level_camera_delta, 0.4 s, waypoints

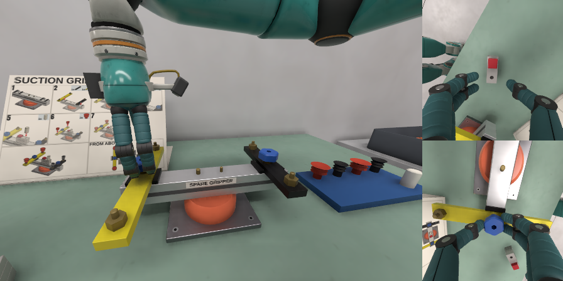R -115 113 212, 0 100 0, 36 0 -93, 28, tips 0 -22 146, 12 22 146, -12 24 147. L -275 126 83, -1 100 0, -68 0 74, 48, tips 0 33 146, 12 -32 147, -12 -32 147. Base. Head -24 20. Camera 228, 0 34 94, 100 0 0

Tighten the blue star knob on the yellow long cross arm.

R498500500500587500484t500511496i500492498m500489497 L499500500500500500501t500500500i500500500m500500500 B500500500
